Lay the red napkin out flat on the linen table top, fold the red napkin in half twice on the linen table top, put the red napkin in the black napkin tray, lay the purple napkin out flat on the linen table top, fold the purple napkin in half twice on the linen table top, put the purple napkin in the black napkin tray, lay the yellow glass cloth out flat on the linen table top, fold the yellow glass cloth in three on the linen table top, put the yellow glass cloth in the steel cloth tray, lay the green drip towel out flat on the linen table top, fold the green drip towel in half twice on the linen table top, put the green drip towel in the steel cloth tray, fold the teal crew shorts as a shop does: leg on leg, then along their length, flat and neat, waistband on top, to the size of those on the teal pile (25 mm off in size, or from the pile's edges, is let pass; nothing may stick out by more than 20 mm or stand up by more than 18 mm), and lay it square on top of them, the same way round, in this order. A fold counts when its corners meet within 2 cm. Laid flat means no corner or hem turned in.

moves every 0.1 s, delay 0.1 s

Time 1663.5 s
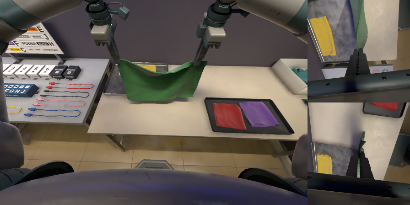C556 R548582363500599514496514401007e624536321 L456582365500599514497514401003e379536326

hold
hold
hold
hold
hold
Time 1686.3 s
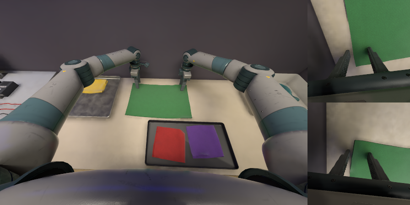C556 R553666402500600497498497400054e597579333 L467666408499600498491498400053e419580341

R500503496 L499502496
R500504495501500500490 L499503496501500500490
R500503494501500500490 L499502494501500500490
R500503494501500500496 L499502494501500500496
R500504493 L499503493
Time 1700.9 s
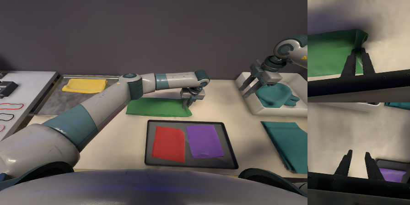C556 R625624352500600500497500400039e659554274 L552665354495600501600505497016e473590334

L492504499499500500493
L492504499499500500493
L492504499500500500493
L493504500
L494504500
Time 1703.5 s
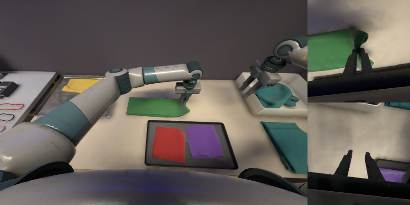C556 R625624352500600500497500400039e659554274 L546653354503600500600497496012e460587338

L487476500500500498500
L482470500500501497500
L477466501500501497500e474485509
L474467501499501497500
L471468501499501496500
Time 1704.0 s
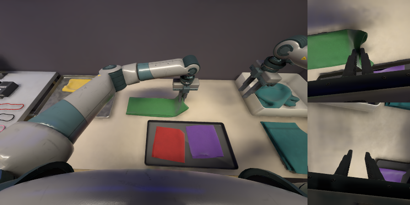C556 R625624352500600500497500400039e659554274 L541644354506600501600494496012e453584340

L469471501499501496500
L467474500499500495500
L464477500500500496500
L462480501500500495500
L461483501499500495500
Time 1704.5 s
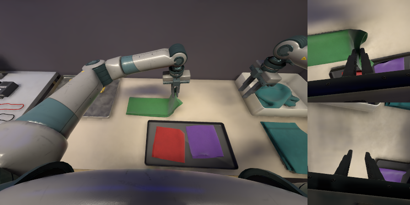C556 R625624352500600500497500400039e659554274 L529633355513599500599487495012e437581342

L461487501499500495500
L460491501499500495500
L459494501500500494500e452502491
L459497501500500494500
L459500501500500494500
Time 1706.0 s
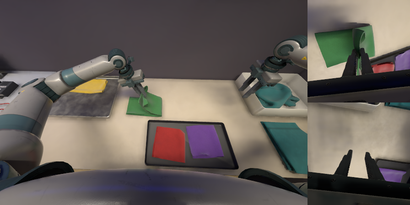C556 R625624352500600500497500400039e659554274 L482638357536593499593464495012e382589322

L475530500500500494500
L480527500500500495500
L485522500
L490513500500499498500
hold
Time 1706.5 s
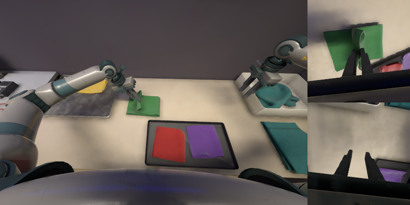C556 R625624352500600500497500400039e660554274 L473649358543590498590457495012e373595312

hold
L499500499
hold
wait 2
L498501499
L496504499
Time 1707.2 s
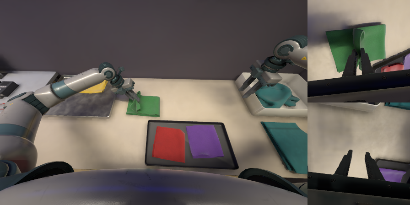C556 R625624352500600500497500400039e659554274 L471651358544590499590456496012e372595310

L493508498500500499500
L490512497500500498500
L488514497
L488514497500500498500
L490511498500500498500
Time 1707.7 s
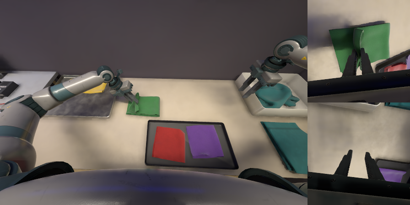C556 R625624352500600500497500400039e659554274 L468655357545589499589455496012e370597308

L492509498
hold
hold
hold
hold
L500499499500500501515
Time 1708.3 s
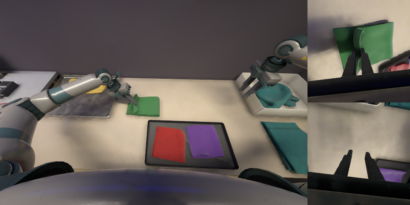C556 R625624352500600500497500400039e659554274 L466658357546589498588454496012e368598305

L501499499500500504523
L498499499501500510500e510493516
L494500499501500515500
L485501500501500519500
L478502500501500521500
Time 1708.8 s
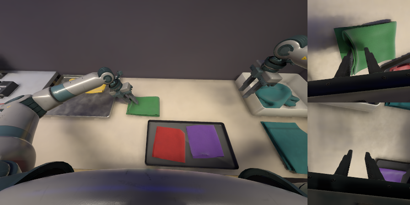C556 R625624352501600500497500400039e660554274 L466658357538592499592462495035e370596308

L474502500501500521500
L472503500501500521497
L471502500501500519500
L471501500500500516500
L472500500500500511500
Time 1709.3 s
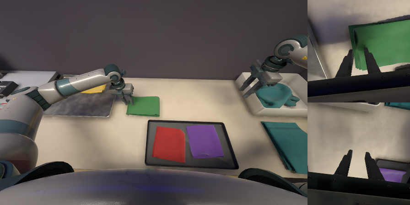C556 R625624352500600500497500400039e659554274 L456659357510599500599490495032e375592315

L476498500500500507505
L483492500
L490485499500500502506
L496480499
L499478499
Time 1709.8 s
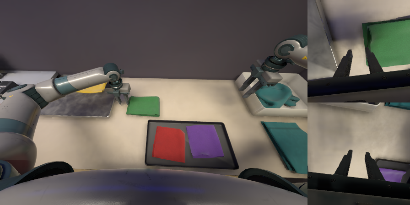C556 R625624352500600500497500400039e660554274 L447658358500600500600500495040e373589315

L500480499
L499483500
L499489499
hold
hold
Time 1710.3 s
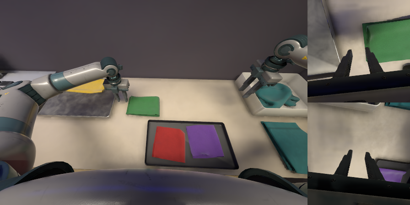C556 R625624352500600500497500400039e659554274 L447650358499600500600501495040e373586317

hold
hold
L508504497500500500503
L517509495500500501511e515505509
L530517493500499503500
L536522492501499505500
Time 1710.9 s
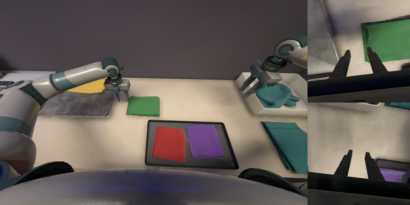C556 R625624352500600500497500400039e660554274 L449651357499600500600501495051e375586318

L529523493
L517519495501499503500
L505515498
L500513498500500500505
L499510499
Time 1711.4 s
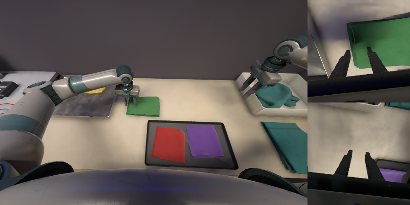C556 R625624352500600500497500400039e659554274 L459660355494600500600506497051e385593322

L499508499500500499497
hold
hold
hold
hold
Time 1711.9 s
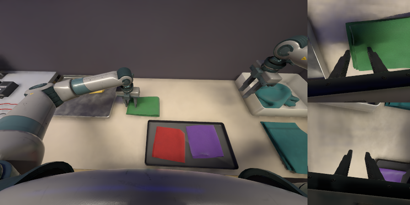C556 R625624352500600500497500400039e659554274 L459663355495600500600505497052e384594322

hold
L498501499500500501500
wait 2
L499501499500500501493
L500501499500500501487
L501501499
L502501499500500500490
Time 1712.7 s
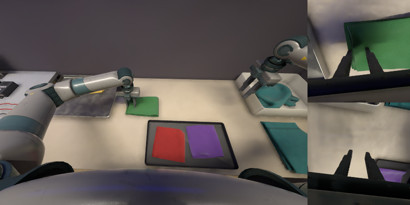C556 R625624352500600500497500400039e659554274 L460663355494600500600506497040e385594322

L503501498
L503501498500500500496
L504501499
L503502499500500501493
L503501499
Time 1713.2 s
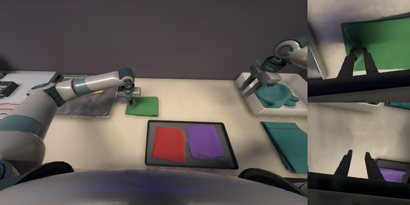C556 R625624352500600500497500400039e659554274 L462663355495600500600505497020e386594322

L503501499500500500493
L504501499500500500500
L504501499500500500495
L504501499
L504501499500500500495
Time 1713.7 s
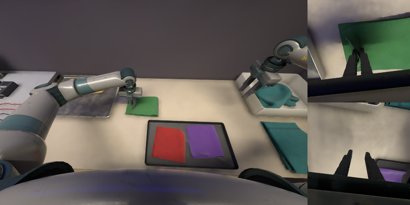C556 R625624352500600500497500400039e659554274 L463663355494600500600506497010e388595323

L504501499500500500495
L504501499
L503501499
L502501499
hold
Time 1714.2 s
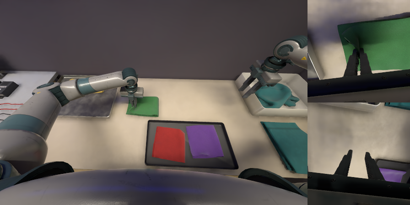C556 R625624352500600500497500400039e659554274 L465663355494600500600506497007e389595324

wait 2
L500499499500500498500
L500497499500500496500
L499495499500500493500
L498492500500500491500
L496491500500500488500
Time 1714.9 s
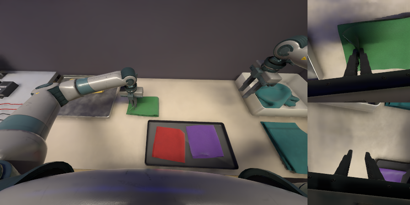C556 R625624352500600500497500400039e659554274 L465662355497600500600503496007e388595323

L495491500500500486500
L494493500500500485500
L493495500499500485500
L493496501500500488500
L494497500500500491500
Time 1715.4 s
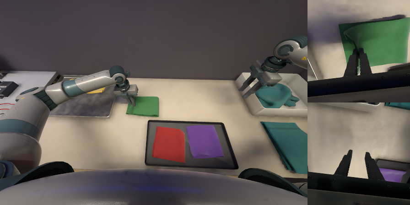C556 R625624352500600500497500400039e659554274 L464659355516599500599484496007e378595316

L496498500500500494500
hold
hold
hold
hold
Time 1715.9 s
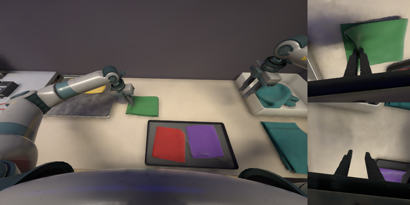C556 R625624352500600500497500400039e659554274 L462659356524597499597476496007e373595312

hold
hold
L500500498
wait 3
L499499499500500497514
L497499499500500496525
L490500500500500502500
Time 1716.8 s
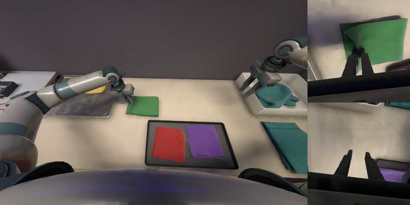C556 R625624352500600500497500400039e659554274 L462659355526597499597474496032e372595311

L482501500500500510500
L475502501501500516500e507489513
L472502500501500518500
L472501500501500515500
L473499500500500512509
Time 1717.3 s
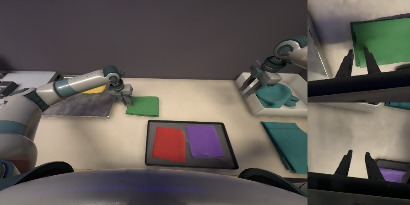C556 R625624352500600500497500400039e659554274 L454660356510599500599490496032e373592313

L479495500500499508500
L486490499500500506506
L493484499
L497480499500500502503
L499480499
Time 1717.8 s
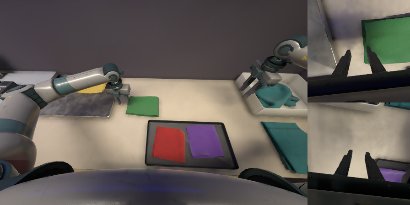C556 R625624352500600500497500400039e660554274 L448657356500600500600500496050e373589315

L499484499
L499490499
hold
hold
hold
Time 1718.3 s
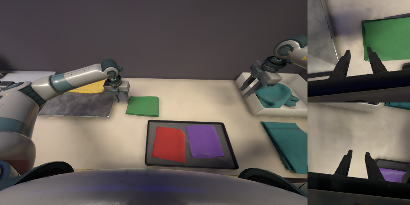C556 R625624352500600500497500400039e659554274 L448652356499600500600501497050e373587316

L505501492500500501496
L512505484500500502485
L521511472501500505500
L526516467501500507500
L521517472501500507500
L512516483
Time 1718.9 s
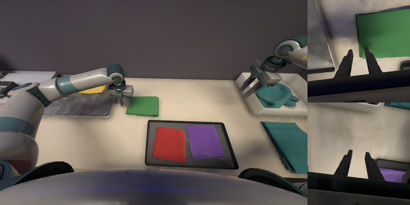C556 R625624352500600500497500400039e660554274 L454655349495600500600505497035e378590318

L504515493
L500514498500500501503
L499512499500500500503
L500509499500500500496
hold
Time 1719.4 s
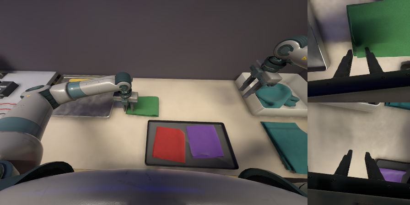C556 R625624352500600500497500400039e659554274 L457661345490600501599510497038e382595319

hold
hold
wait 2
L499501499500500500493
L500500498500500500490
L501501498
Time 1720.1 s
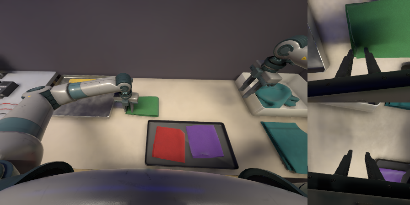C556 R625624352500600500497500400039e659554274 L457662345491600501600509497032e382595319

L502501499500500500493
L502501499
L502500499500500500495
L503500499
L503501499500500500496
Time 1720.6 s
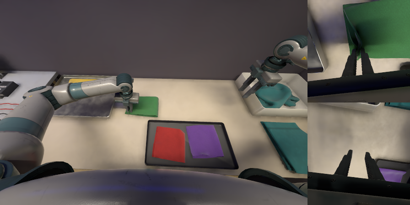C556 R625624352500600500497500400039e659554274 L458662345491600501600509497012e383596319

L503501499
L503501498500500500495
L503501498
L503501499
L503500499e504498504
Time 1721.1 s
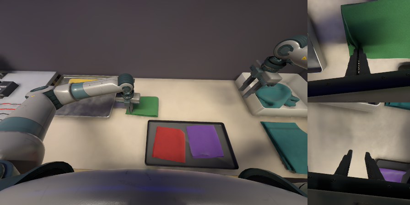C556 R625624352500600500497500400039e659554274 L460663345491600501600509497003e384596320

hold
hold
L500501499
hold
hold
L499498499499500498500
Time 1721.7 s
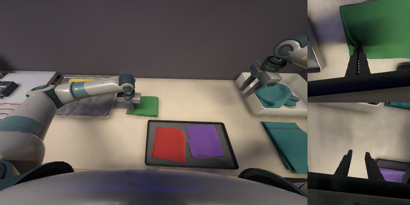C556 R625624352500600500497500400039e659554274 L460662345491600501600510497003e385595321

L499495498499500495500
L499490498499500492500
L498487498500500488500
L498483498500500485500
L498482497500500481500
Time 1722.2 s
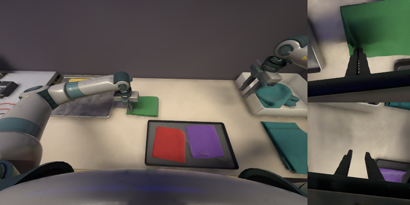C556 R625624352500600500497500400039e659554274 L460660344500600500600500497003e381594318

L498483498499500482500
L497486498499500486500
L498491499500500491500
hold
hold
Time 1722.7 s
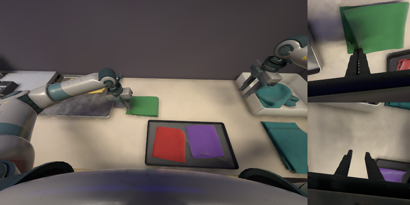C556 R625624352500600500497500400039e660554274 L460654344520598499598480497003e369592310

hold
L500499499
hold
L499499499500500499500
L497500500500500498500
L494503501500500496500
L491505502499500493500
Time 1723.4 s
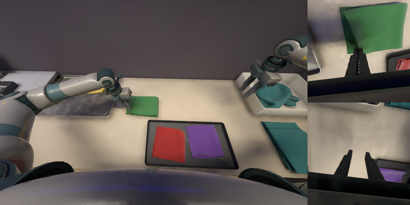C556 R625624352500600500497500400039e659554274 L459654344521598500598479497003e368592309

L490507502499500491500
L490507502500500490500
L491508502500500490500
L493508501500500491500
L494508501500500492500
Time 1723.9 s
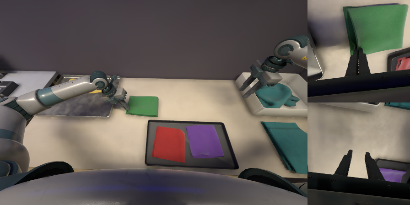C556 R625624352500600500497500400039e660554274 L456657345533594499594467497003e362593302

L496507501500500493500
L497505500
L498502500501500497500
hold
hold
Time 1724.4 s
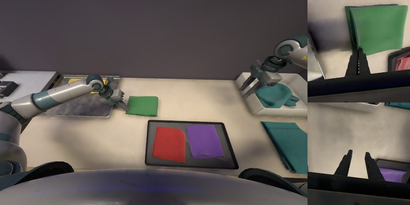C556 R625624352500600500497500400039e660554274 L455660346540592499592460497003e359593297

hold
L498499499500500502515
L496499499500500505520
L492500499500500511500
L487500499500500517500
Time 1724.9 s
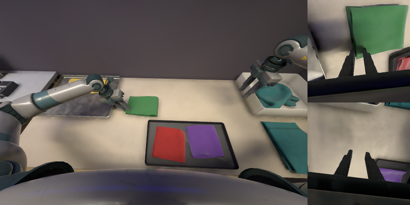C556 R625624352500600500497500400039e660554274 L454659346537593499593462497023e359593297

L482500499500500521500
L480499500501500522511
L482496500501500521500
L486491501501500518508
L490485501501500513500
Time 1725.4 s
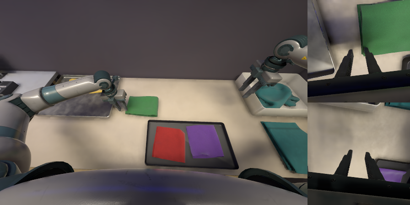C556 R625624352501600500497500400039e659554274 L447659346510599500599490497042e364592305

L495480500500500508503e509488516
L497480499500500505500
L499483498
hold
hold
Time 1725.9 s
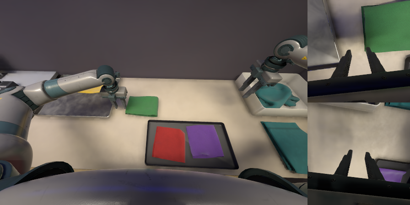C556 R625624352500600500497500400039e659554274 L446652346500600500600500497045e368588311

hold
hold
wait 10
L506502507500500498505
L513506515500501495507
L524513526500502491500
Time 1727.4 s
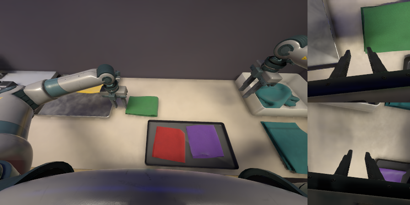C556 R625624352500600500497500400039e660554274 L447652347501600500600499497052e368587312

L530518531500503488500
L526519527500502488500
L517517517500502490500
L508515508500501493500
L503513502501501496505
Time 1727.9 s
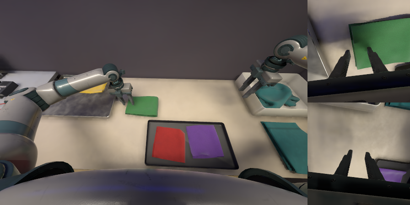C556 R625624352500600500497500400039e659554274 L456659357515599498599485494052e373592313

L501513500
L500512499501500499497
L500510499
L500508499
hold
